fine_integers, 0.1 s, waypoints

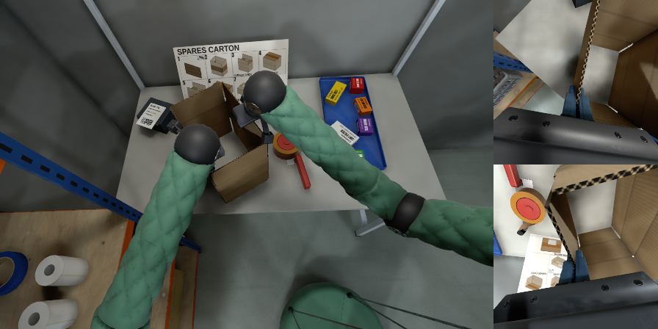R 794 -45 270, 41 -2 -91, 1 100 -2, 3. L 754 136 254, 37 1 -93, 0 -100 -1, 3. Base. Camera 414 157 845, 40 -19 -90, -52 -85 -6
79446,-4467,27041,74,27152,-242,282,75430,13606,25378,-30736,88,-5874,283,0,0,0

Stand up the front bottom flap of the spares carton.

79423,-4233,26491,92,27076,-13,69,75386,13454,25016,-30898,137,-5939,0,33,5,-1
